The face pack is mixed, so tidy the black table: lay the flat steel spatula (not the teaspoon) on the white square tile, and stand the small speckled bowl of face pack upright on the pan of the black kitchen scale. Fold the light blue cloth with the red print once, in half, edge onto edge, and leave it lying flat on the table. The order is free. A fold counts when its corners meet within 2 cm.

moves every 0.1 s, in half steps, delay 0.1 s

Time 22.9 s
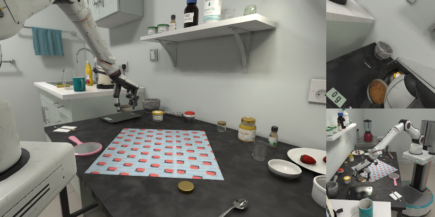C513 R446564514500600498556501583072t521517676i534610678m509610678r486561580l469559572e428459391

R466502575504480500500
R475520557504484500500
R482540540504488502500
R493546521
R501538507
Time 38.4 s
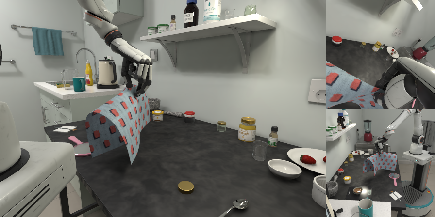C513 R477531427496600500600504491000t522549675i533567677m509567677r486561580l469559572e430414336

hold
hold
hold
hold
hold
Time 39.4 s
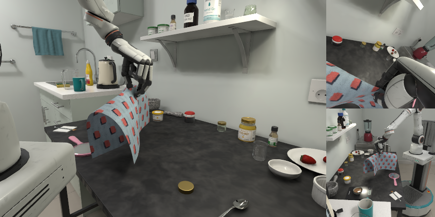C513 R479533427493600501599507491000t522549675i533567677m509567677r486561580l469559572e432415337

R566548495504500526500
R578550493504500526500
R582548493503500523500
R583546491503500523500
R585546492504500521500
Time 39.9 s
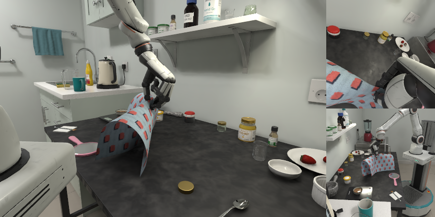C513 R496546426470595502595530492000t522549675i533567677m509567677r486561580l469559572e445420346

R582546493504500520500
R580548492503500519500
R572548491503500517500
R561544492503502512500
R553546493502502510500
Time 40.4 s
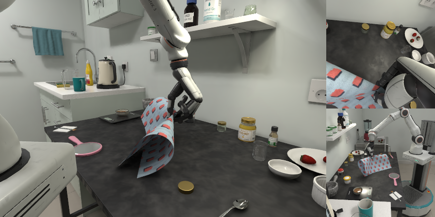C513 R516559424452587504587549493000t522549675i533567677m509567677r486561580l469559572e462430354

R550550496501500507500
R546552496501500507500
R542548495502502505500
R535542496503502503500
R526530496
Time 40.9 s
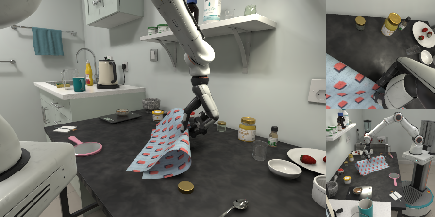C513 R528573423444583504583556493000t522549675i533567677m509567677r486561580l469559572e475442359

R512514497502500501500
hold
hold
hold
R498498499
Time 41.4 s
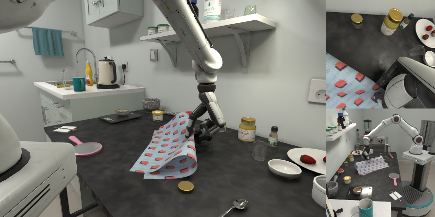C513 R531576422443582505582557493000t522549675i533567677m509567677r486561580l469559572e477444359

hold
hold
Rt500505499i500504501m500504500r500499502l501499502
Rt500495500i501514501m501519501r500497509l501498505
Rt500487501i502526502m500527502r500498507l502496508
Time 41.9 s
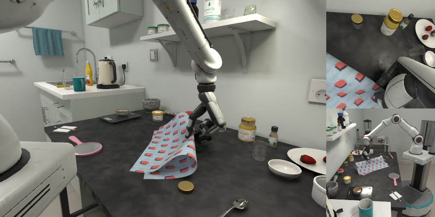C513 R531576423444582505582557493000t521550675i533568678m509570677r486560581l469559574e477444359

Rt500486502i501524501m500521501r500498510l501498509
Rt500492501i500517499m500512500r500499507l500499506
Ri499507499r500499504
Rr500500501l500500501
hold
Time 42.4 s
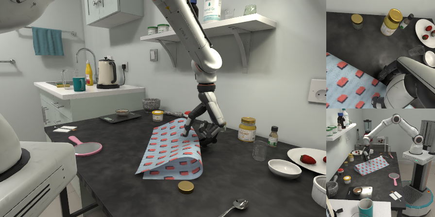C513 R531576423444582505582557493040t522536677i534597678m509597678r486557593l470556584e477444359

hold
R501496498499500497500
R510486498499500493500
R519474497499500487500
R525458498499500478500
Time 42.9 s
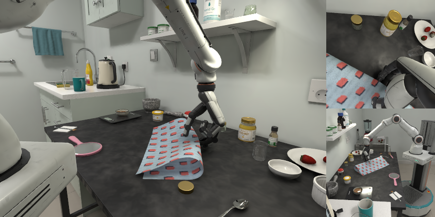C513 R532574422446584505584554493040t522536677i533597678m509597678r486557593l470556584e475442358

R523444504500500471500
R506434516498500466500
R485438528496500465500t500503500i500498500m500497500
R472458542496500465500t500509500i500492500m500492500
R469480554496500465500t500511500i500488500m500489500
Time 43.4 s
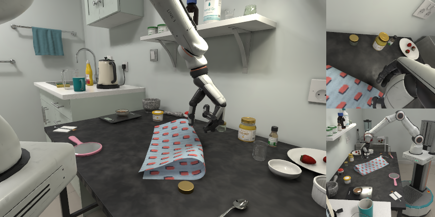C513 R536560427472596503596528492037t522538677i533596678m509595678r486557593l470556584e463433357

R467498558497500468500t500504499i500498499m500499499
R469506559498500471500t500499500i500499500m500499500
R476508544498500475500t500499500
R483504528498500484500t500504500i500496500m500496500r500500499
R490502513501500492500t500501500i500498500m500498500r500500501
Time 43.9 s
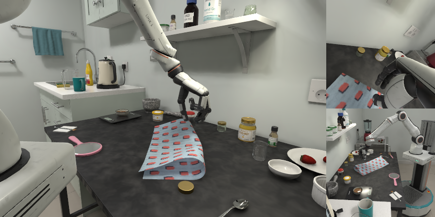C513 R531560440498600500600502491023t522544676i534589678m509589678r486557593l470556584e456435365

R497500503r500500501
Rt500505499i500497499m500497499r500500499l500500499
Rt500501500i500498500m500498500r499500500l500500501
R499498502t500502500i500499500m500499500l501500500
R499498517t500499501r500500501l501500501
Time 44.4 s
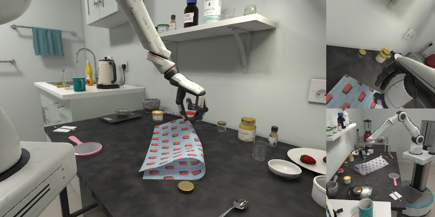C513 R531561442500600500600500491016t522548676i534585678m509585678r486557593l469556584e456435366

R498498539t500502500i500499500m500499500r500500499l501500500
R498498567t500508498i499496499m500496499r500500496l500500497
R498500587t499500500i500500501m500500501r500499500l500499500
R498512591t500497501i500501501m500502501r500500502l500500501
R501528580r500500502
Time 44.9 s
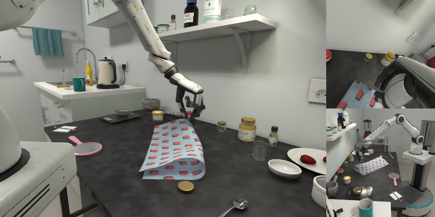C513 R531561458500600500600500491012t521551676i533584678m509584678r486556593l470555584e457447377

R505550548
R508564517
R512564499
R512554497
R512546497
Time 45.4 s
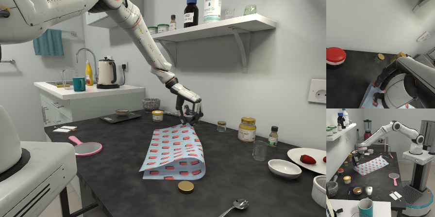C513 R533576467500600500600500491016t522548677i533585679m509586678r486557594l470556584e461461384

R510536498
R505520498
hold
hold
hold
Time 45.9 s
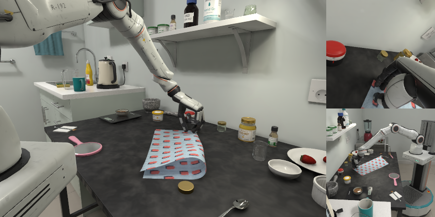C513 R535582467500600500600500491016t522548677i533584678m509585678r486557594l470556584e462464385

R497482497i501501500
R498460495
R498430490
R498416479
R496430450
